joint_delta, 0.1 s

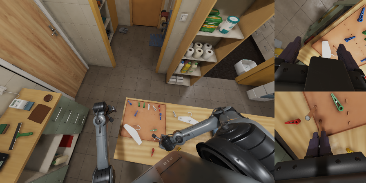R joints -3 51 -83 117 -4 -66 -132, 55 -171 153, 0 0 -100, 67 -75 0, 7. L joints 8 -3 -19 92 -1 -100 21, 453 96 266, 0 0 -100, 0 -100 0, 94. Torso joints 772. Base. Camera 211 -30 1042, 35 -21 -91, -51 -86 0

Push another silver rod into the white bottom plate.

R497513506532490482508493 B500500500
